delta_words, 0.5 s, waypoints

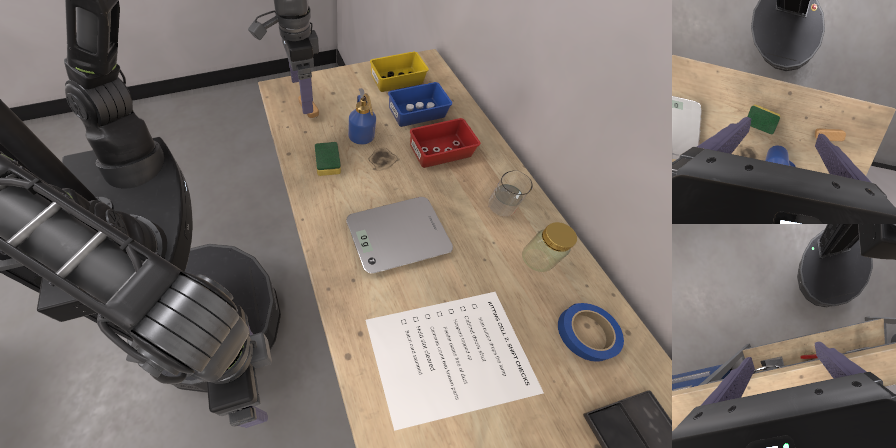R -133 564 94, -1 100 0, -28 0 96, 103. L -90 554 730, 0 100 0, -28 0 96, 110. Camera 1656, -1 84 54, 100 1 0

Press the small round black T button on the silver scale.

R right 67 down 31 away 89 tipaway 0 close 67 L right 0 tipaway 0
